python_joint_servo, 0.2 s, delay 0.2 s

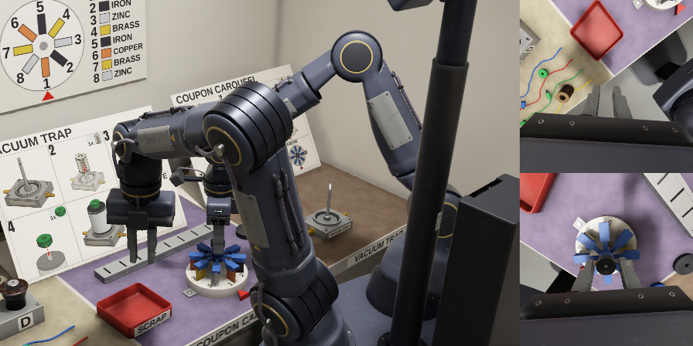R joints -37 45 -2 95 -19 53 3, 415 42 97, 0 0 -100, 72 -70 0, 39. L joints 4 0 1 115 -22 66 -38, 346 286 202, 0 0 -100, -71 -71 0, 20. Torso joints 505. Base. Camera -566 938 930, 62 -64 -45, -70 -71 5
right.servo_j([-0.653, 0.792, -0.032, 1.663, -0.327, 0.928, 0.055])
right.gripper.move(0.039)
left.servo_j([0.073, 0.003, 0.026, 2.001, -0.387, 1.148, -0.669])
left.gripper.move(0.020)
torso.move(0.505)
base.move(0.000, 0.000, 0.000)

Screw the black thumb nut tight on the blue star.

right.servo_j([-0.499, 0.799, 0.185, 1.666, -0.506, 0.971, -0.703])
